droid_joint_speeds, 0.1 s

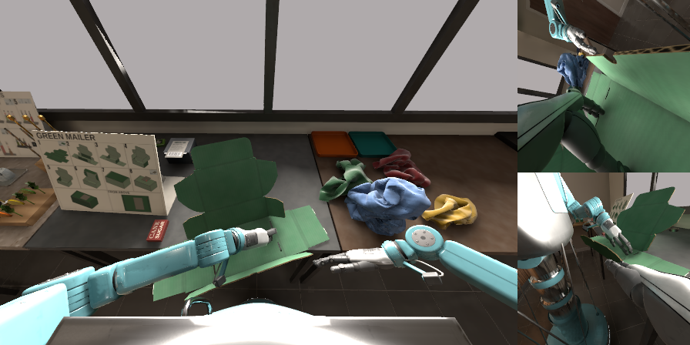R joints -6 65 -29 106 110 -62 -39, 193 -250 886, -62 32 -71, 53 84 -8, 25, tips 53 103 78, 28 139 99, 5 147 110. L joints 25 30 -70 117 10 -53 -9, 340 12 866, 44 5 -90, -18 98 -3, 96, tips 16 11 122, 21 -100 126, 4 -106 125. Torso joints 400. Base. Head 0 49. Camera 117 0 1454, 66 0 -75, 0 -100 0

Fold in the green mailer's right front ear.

[-0.01, -0.12, -0.05, 0.07, -0.10, 0.08, -0.02, 0.75, 0.000, 0.000, 0.000, 0.000, 0.000, 0.000, 0.000, 0.000, 0.000, 0.00, 0.00, 0.00, 0.00, 0.00, 0.00, 0.00, 0.12, 0.000, 0.000, 0.000, 0.000, 0.000, 0.000, 0.000, 0.000, 0.000, 0.000, 0.000, 0.000, 0.00, 0.00, 0.00]
